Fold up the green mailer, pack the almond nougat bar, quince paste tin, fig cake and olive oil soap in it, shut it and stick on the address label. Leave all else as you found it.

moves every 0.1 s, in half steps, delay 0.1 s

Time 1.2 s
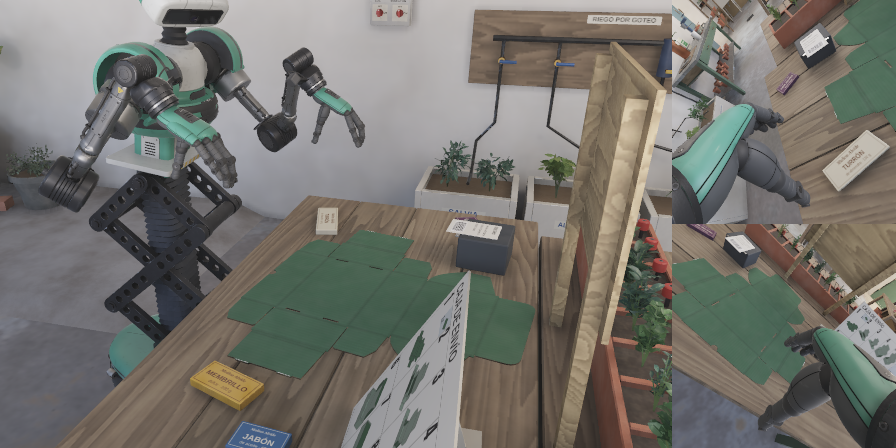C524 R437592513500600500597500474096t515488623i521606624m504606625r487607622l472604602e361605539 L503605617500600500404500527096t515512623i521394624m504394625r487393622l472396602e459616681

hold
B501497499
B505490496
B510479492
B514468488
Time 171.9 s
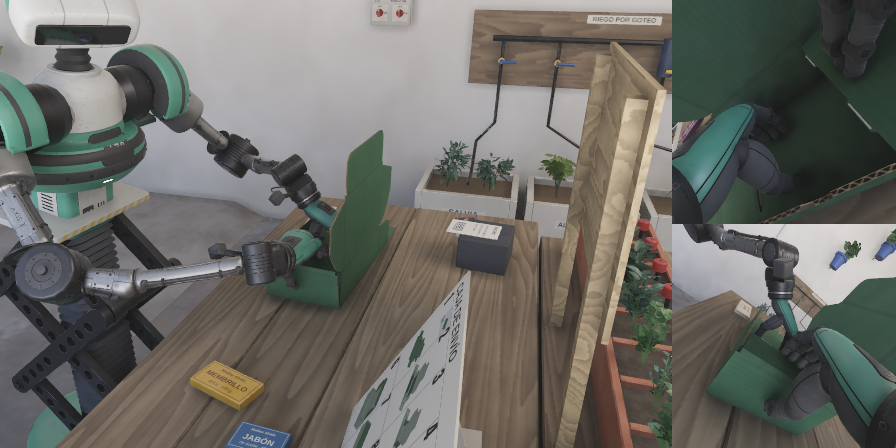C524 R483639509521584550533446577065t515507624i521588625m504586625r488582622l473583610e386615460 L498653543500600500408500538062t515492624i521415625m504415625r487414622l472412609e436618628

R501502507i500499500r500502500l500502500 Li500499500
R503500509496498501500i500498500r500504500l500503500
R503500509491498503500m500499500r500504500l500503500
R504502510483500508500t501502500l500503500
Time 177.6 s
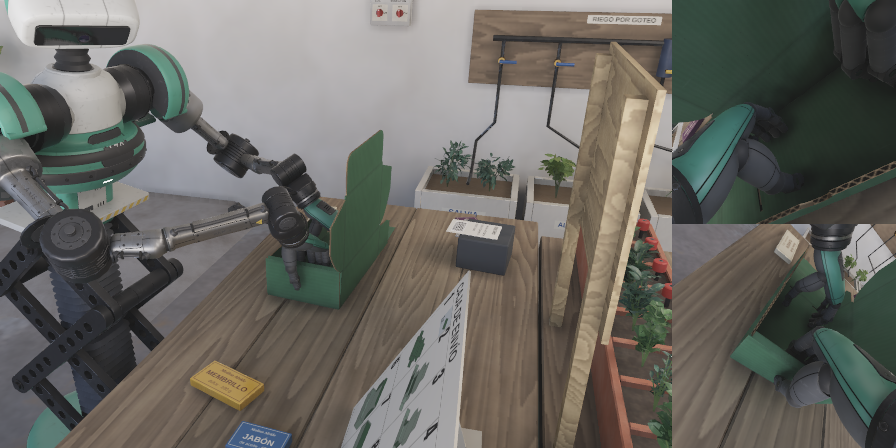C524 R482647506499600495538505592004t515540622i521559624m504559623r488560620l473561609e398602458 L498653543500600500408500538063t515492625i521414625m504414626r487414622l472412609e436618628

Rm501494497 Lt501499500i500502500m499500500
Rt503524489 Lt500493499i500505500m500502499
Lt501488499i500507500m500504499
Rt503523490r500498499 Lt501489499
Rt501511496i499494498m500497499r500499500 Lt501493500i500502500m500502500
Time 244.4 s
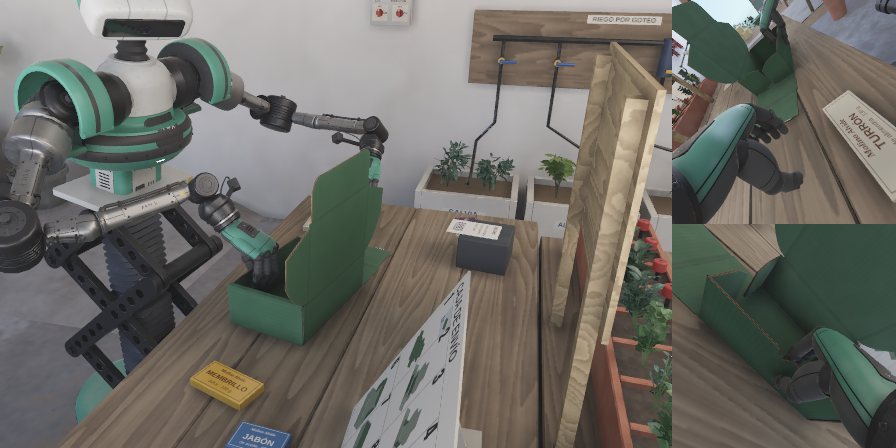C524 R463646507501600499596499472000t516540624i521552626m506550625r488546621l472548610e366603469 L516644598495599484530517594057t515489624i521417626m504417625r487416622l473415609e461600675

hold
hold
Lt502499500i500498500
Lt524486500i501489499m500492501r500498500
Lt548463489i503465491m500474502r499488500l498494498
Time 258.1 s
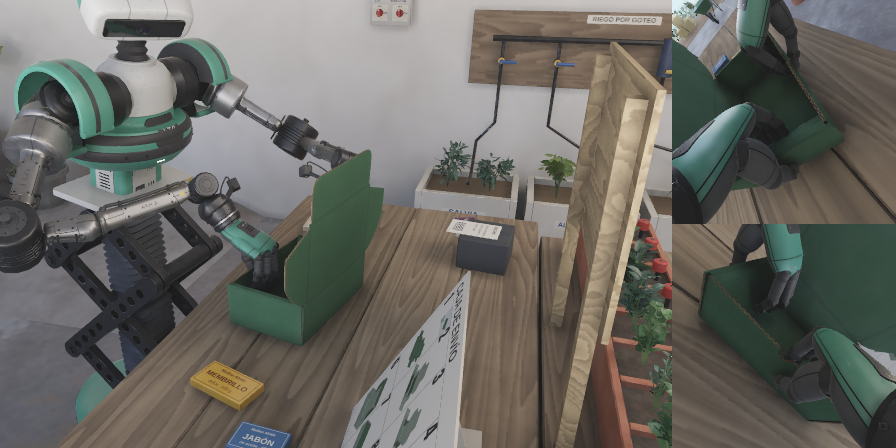C524 R463646507501600499596498472000t516539624i521552626m506549625r488546621l472548610e366602469 L494647527504600506549492587039t516476624i521423625m505421625r488419622l472423609e476603621

Lt501483496i500506499r500503499
Lt501483496i500506499m500503500
Lt502482495i500506499m500503500r500503500l500501500
Lt502481495i500507500m500504500l500502500
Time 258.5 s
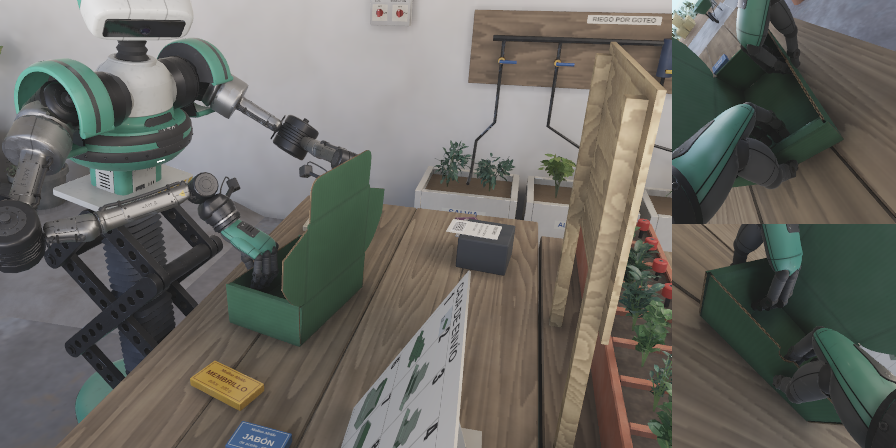C524 R463646507501600499596499472000t516539624i521552626m506549625r488546621l472548610e366602469 L495647527505600507549492587033t515473623i521425625m505424624r488423621l472424609e476603621

Lt502480494i500507499r500502500
Lt503479493i500507499m500504499r500503500l500502500
Lt503478493i500508498m500504499l500502500
Lr500503500
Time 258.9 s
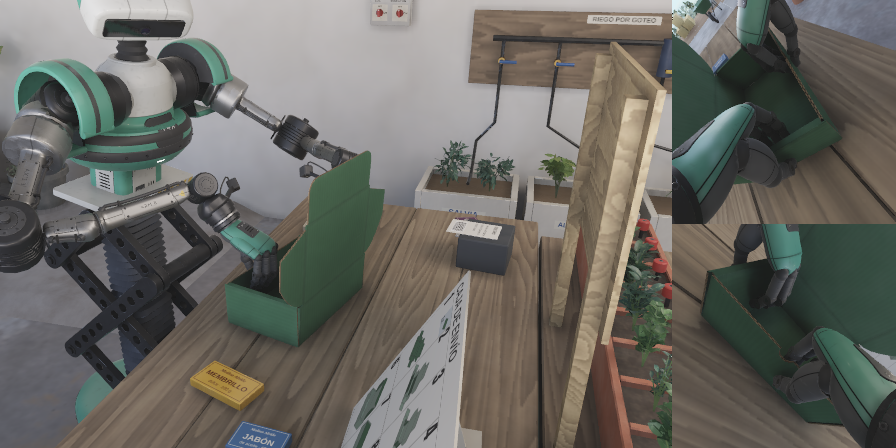C524 R462646507501600499596499472000t516539624i521552626m506549625r488545621l472548610e366602469 L495647528505600507549492587026t514470623i521429625m505428624r488426621l472427609e476603621

Lt503483495i500503499m499501500
Lt503489497i500500501
Lt503493499i500498501m500498501r500501500
L494500494497502503500t504484495i499502500m501500500r500502500
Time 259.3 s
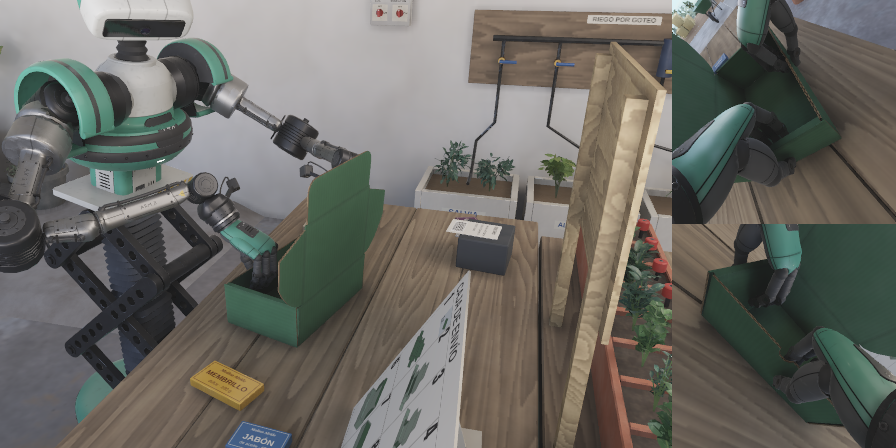C524 R462646507501600499596499472000t516539624i521552626m506549625r488545621l472548610e366602469 L495647528505600507549492587024t514469623i521430625m504429624r488428621l472428609e476603621

L496504496496502504500t505472488i499509497m500504499r500503499
L499506499496502504500t505470487r500504499
L499504499494502503500t506469487i500511498m500506499l500503500
L497506500494502503500i500511498
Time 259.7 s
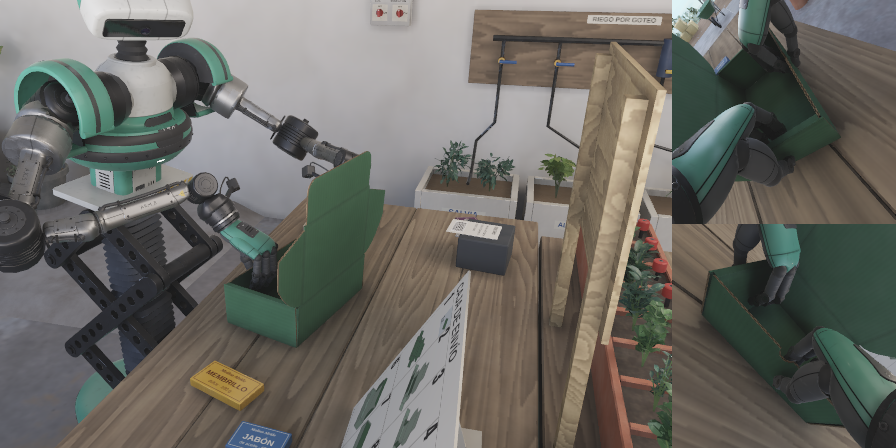C524 R462646507501600499596499472000t515539624i521552626m506549625r488545621l472548610e366602469 L495648528503600504550495586020t514466622i520432624m504430624r488431621l472428609e476604621

L497508500494502506500t506471487i500512497m500506498r500503500
L499510501494502506500t506470486i500513496m500507498
L499510501496502504500i500514496
L500512503496500504500r500504499
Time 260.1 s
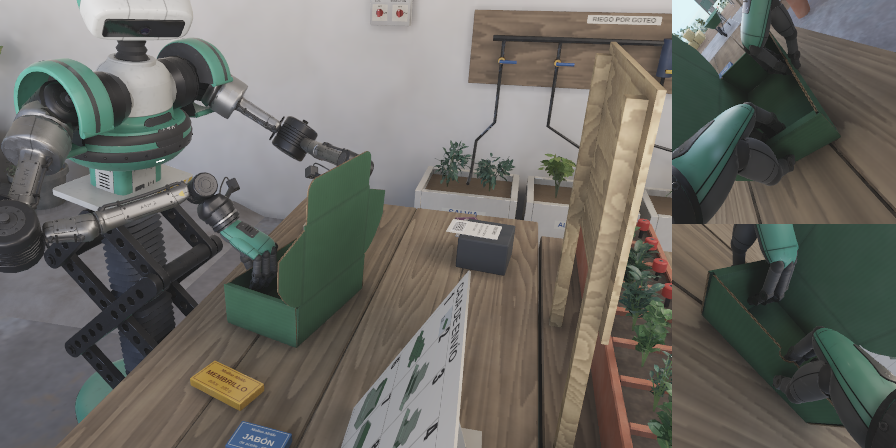C524 R462646507501600499596499472000t516539624i521552626m506549625r488545621l472548610e366602469 L495648528501600499551500586019t515465622i521431625m504430624r488430621l472430609e476605622

L500514503496500504500
L500514503496502504500
Rt501534482m499491495 L501516501496502504500
L503518503496502504500
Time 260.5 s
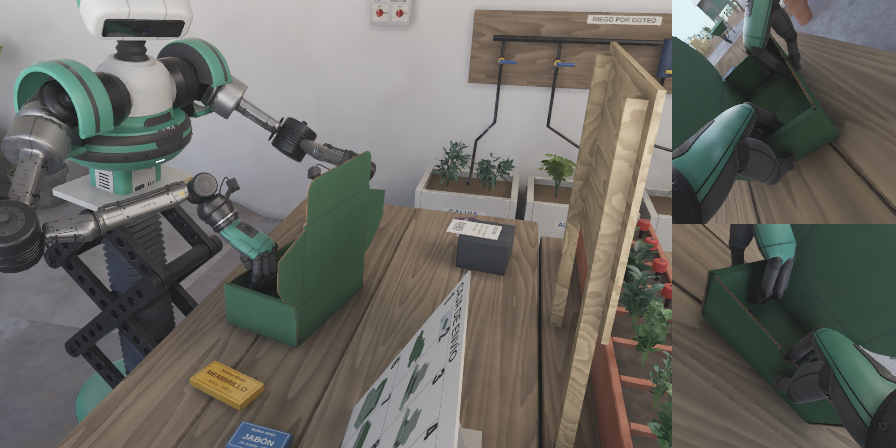C524 R462646507501600499596499472000t516539624i521552626m506549625r488545621l472548610e366602469 L496648528498600496552505585018t515463622i521431625m504430625r487430621l472430609e475605624

L501520504496500504500t505473488i499515496m500508497r500505499
Rm498490494 L501520504497500503500
hold
hold
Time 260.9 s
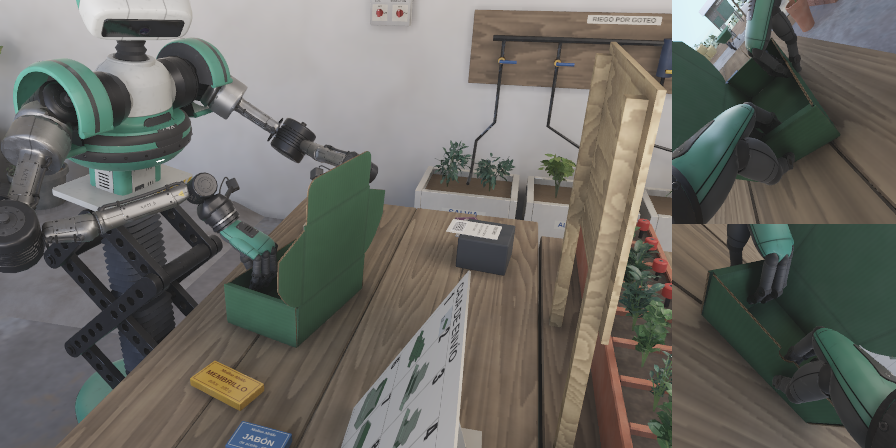C524 R462646507501600499596498472000t516539624i521552626m507549625r488545621l472548610e366602469 L496648529497600492553509584017t515462622i521430625m504429624r487430621l472430609e475606624

Lt504476489r501506498
hold
L501516501
L503510500
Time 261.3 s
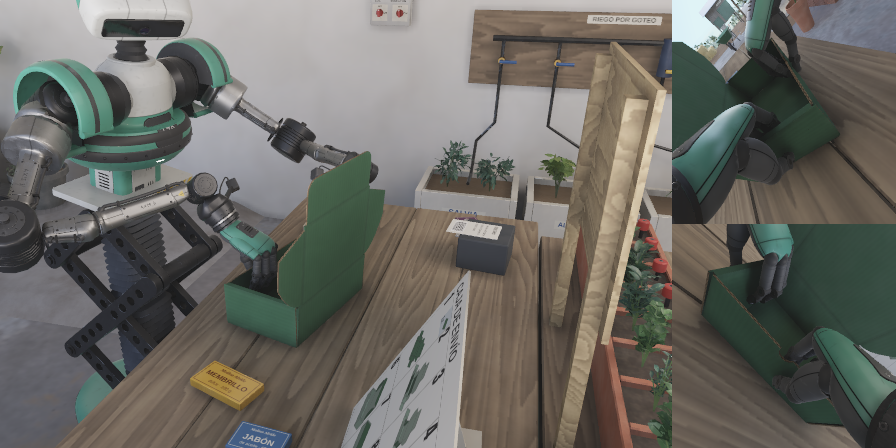C524 R462646507501600499596498472000t516539624i521552626m507549625r488545621l472548610e366602469 L496648529497600492553509584017t515462621i521430625m504430624r488430621l472430609e475606624

L503506500
L503502500
L503500500
hold
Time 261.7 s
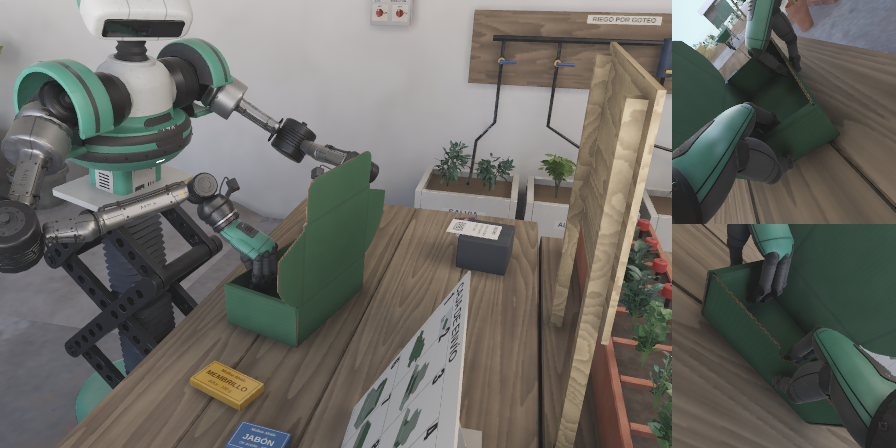C524 R462646507501600499596499472000t516539624i521552626m507549625r488545621l472548610e366602469 L496648529496600493553508584016t516461621i521431625m504430624r488431621l472430609e475606624

L501500499t504476489i499517495m500510496l500501500
hold
hold
hold
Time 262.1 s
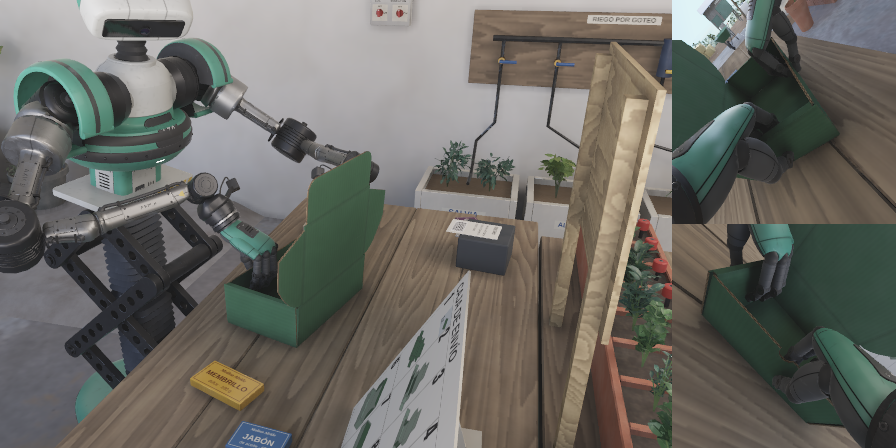C524 R462646507501600499596499472000t516539624i521552626m507549625r488545621l472548610e366602469 L496648529496600493553508585012t516460621i520433625m504433623r488432621l472431609e475606624

hold
Lt504476490m501508498r500504499l501502500
hold
hold
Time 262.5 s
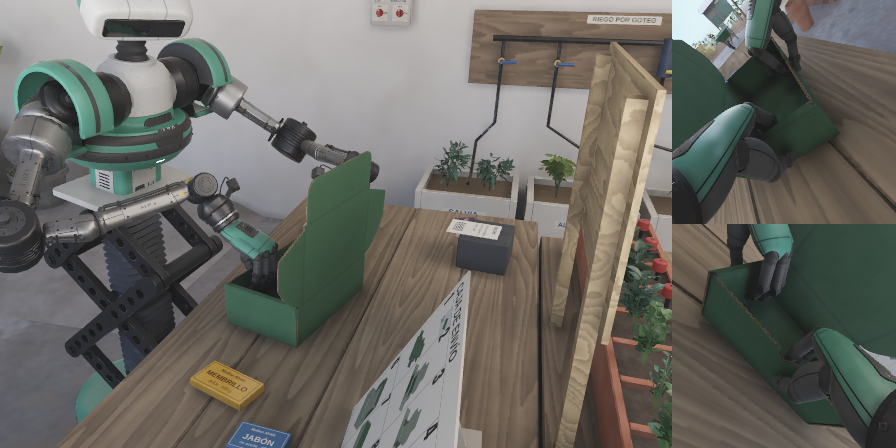C524 R462646507501600499596499472000t516539624i521552626m507549625r488545621l472548610e366602469 L496648529496600493553508585010t516459622i520434624m504434624r488433620l472432609e475606624

Lt504477489r500504499
Li500513496m500507497
Lt504477489i500514496m500508497l500502500
Lr500504499
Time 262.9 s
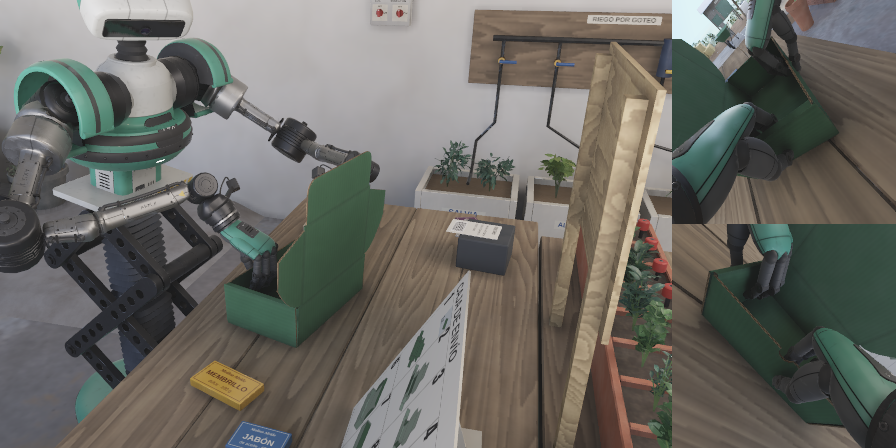C524 R462646507501600499596499472000t516539624i521552626m507549625r489545621l472548610e366602469 L497648529497600493553508585007t516458622i520436624m504435623r488435620l473433609e475606624

hold
Lt504476489m500507498l500501500
Lt504476488r500503500l500502500
Li500512496
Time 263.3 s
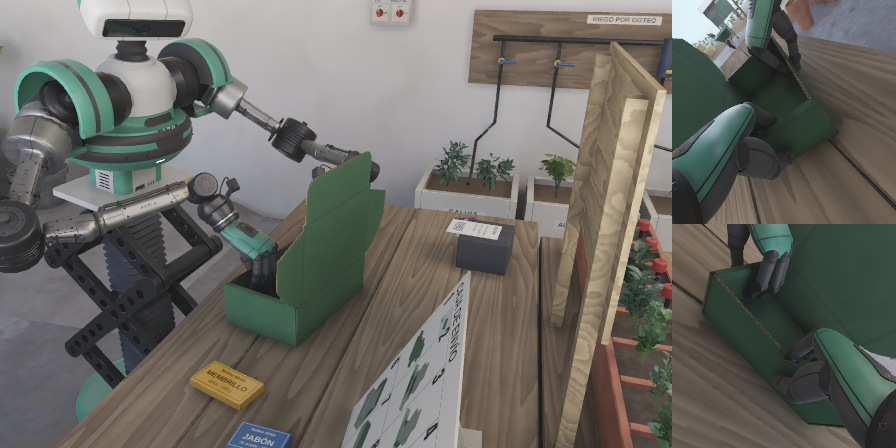C524 R462646507501600499596499472000t516539624i521552626m507549624r489545621l472548610e366602469 L497648529497600493553508585004t516457622i521439624m504438623r488437620l473435609e475606624

Rt502535482i498478489m498489494 Lm500507497
L497504494497500506500t503482492i500509497m500505498l500502500
Rm499492496 L497512494494502511500t502486494i500506498m500504498
Rm501498500 L497520494493504515500t501488496i500504499m500503499
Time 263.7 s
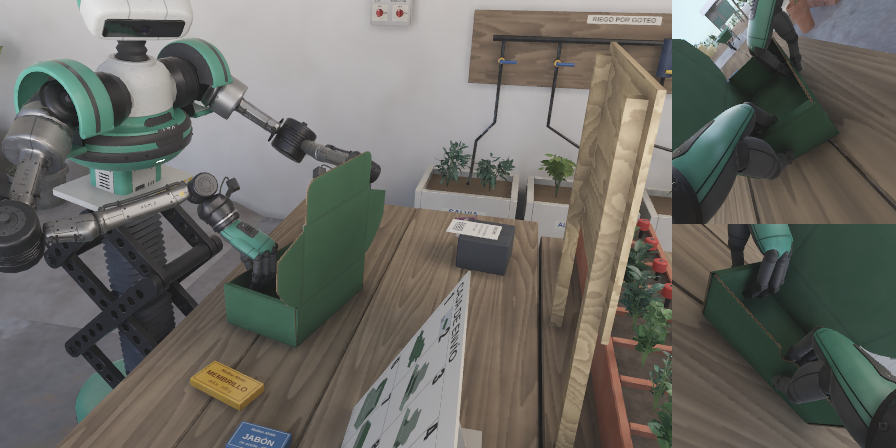C524 R462646507501600499596499472000t516539624i521552626m504548624r489545621l472548610e366602469 L497648529495600492553509585004t516457622i521439624m504438623r488437621l473436609e475606624

L497526494495502518500t501490496i500503499m500502499l500500499
Rm500495497r500499500 L499534493500502520500t501492497i500502499r500501500
L499534493501502518500t501492497i500501500m500501500
L502530493503502517500r500499501
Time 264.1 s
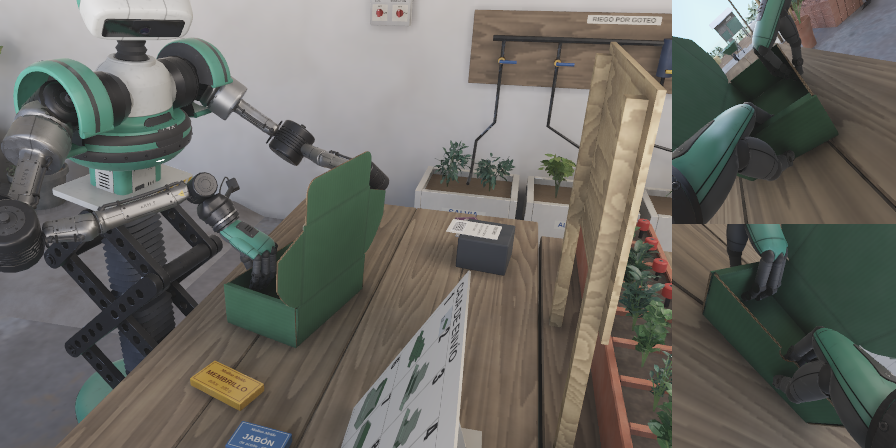C524 R462646507501600498596499471000t516539624i521552626m504549625r488545621l472548610e366602469 L497651529483598489553518583006t516460623i521440624m504439623r488439620l473436609e474607621

L503532494504502518500t501488496i499502499m500498501l500500501
L501532496504502516500
Lt500487496r500501500
L500530500
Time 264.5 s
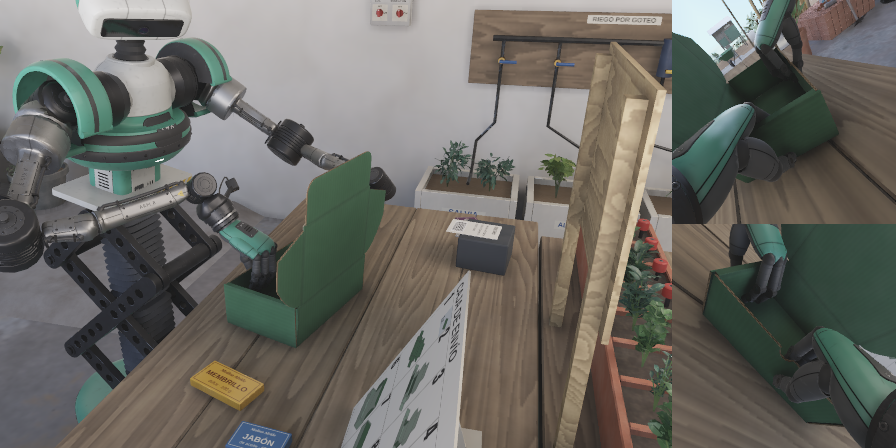C524 R462646507501600498596498471000t516540624i521553626m504549625r488546622l472548610e366602469 L497652528476597491555521581008t517463623i520441623m504438624r488438621l473434610e474605614

Lt499488496
Rt501533482m501495498r500498499 Li500500501l500502499
hold
L500526500l500501500
Rm500494497r501498498
hold
hold
Ri497476488m501495498r500499500
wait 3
